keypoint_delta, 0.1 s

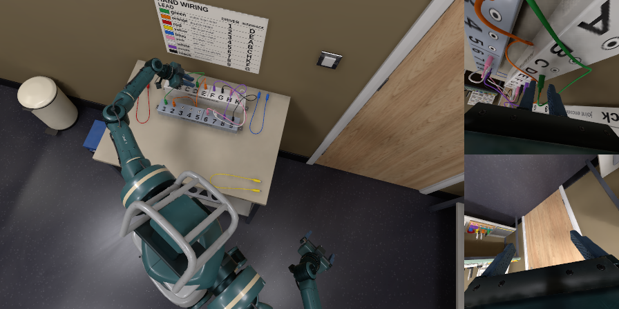R 387 1245 91, 52 71 48, -68 0 73, 110. L -155 1230 832, 70 71 12, -17 0 98, 24. Base. Camera 1344, 3 93 35, 100 -3 0

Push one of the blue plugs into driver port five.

R500500500 L491478498499500505501500495 B500500500
